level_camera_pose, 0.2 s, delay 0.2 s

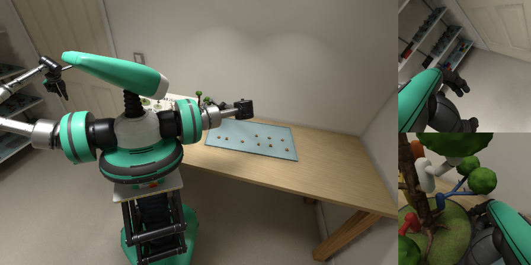R 88 819 1191, -51 86 3, 6 0 100, 75, tips 11 -15 122, 15 106 123, 7 44 74, -10 40 66, -21 40 59. L -706 504 895, -1 100 0, 75 0 -66, 45, tips 15 -16 124, 24 -76 125, 6 -77 125, -10 -40 66, -21 -39 59. Base. Camera 835, 2 63 77, 100 -3 0
R522705548449586503506500600075t500500500i500500500m500500500r500500500l500500500 L324626474499600500575500434045t500500500i500500500m500500500r500500500l500500500 B500500500

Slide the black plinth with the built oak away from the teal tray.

R514705550445583503507500600060t507505502i501499501m500500499l500500499 L323626474500600500575500434046
